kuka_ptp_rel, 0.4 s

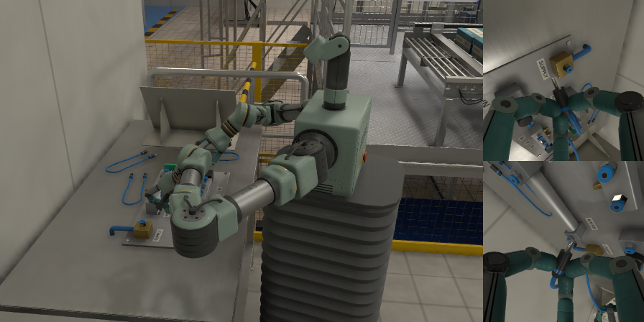R joints 63 34 -66 134 68 -97 -17, 492 -32 165, 62 44 -65, -66 74 -13, 7, tips 0 -16 132, 5 7 130, -7 7 130. L joints 79 69 -78 140 82 -86 -51, 461 256 164, 58 -17 -80, 73 54 41, 7, tips 0 14 132, 4 -9 131, -8 -9 131. Torso joints 436. Base. Camera -172 1264 912, 31 -83 -46, -93 -36 0

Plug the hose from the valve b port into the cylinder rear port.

R: PTP_REL {A1 -21.68, A2 7.84, A3 11.05, A4 1.30, A5 -31.42, A6 25.61, A7 -2.55}
R: GRIP(12.2)
L: PTP_REL {A1 -15.17, A2 -11.90, A3 6.75, A4 -6.19, A5 -31.47, A6 12.96, A7 25.03}
L: GRIP(16.6)
L: SET_index({index_x -1.2, index_y 0.0, index_z -0.8})
SET_torso({t1 0.8})
